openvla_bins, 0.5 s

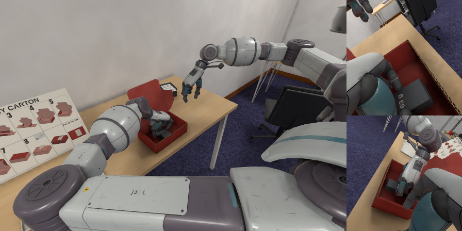R 100 -100 906, 0 78 62, -83 35 -44, 30, tips 22 23 153, 22 93 155, 9 54 93. L -59 94 903, 1 78 62, -71 44 -55, 25, tips 24 -26 134, 25 -88 135, 9 -55 79. Base. Camera 1480, -1 -78 -62

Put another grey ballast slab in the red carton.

128 128 128 128 128 128 65 128 128 128 128 128 128 128 128 128 128 128 128 128 128 128 60 127 135 130 127 122 130 128 129 129 128 128 128
